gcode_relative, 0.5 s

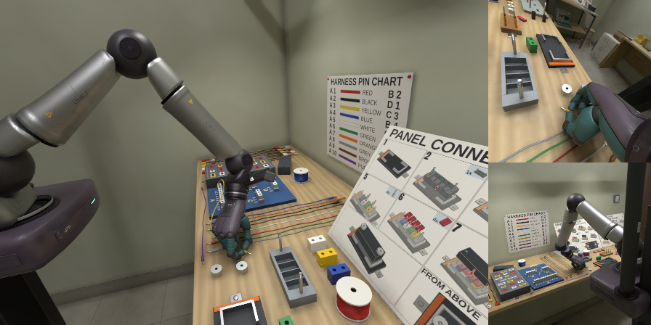R 513 -46 -6, 16 -16 -97, -69 -72 1, 0, tips 18 38 105, 19 54 106, 6 44 65, -10 41 58, -21 41 52. Base. Camera 482 -495 405, 13 93 -35, 98 -18 -12

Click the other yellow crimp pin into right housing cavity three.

G91 G1 X0.3 Y-0.1 Z16.7
M100 (middle) 0.1 1.0 -1.5
M100 (ring) 0.4 1.4 -1.5
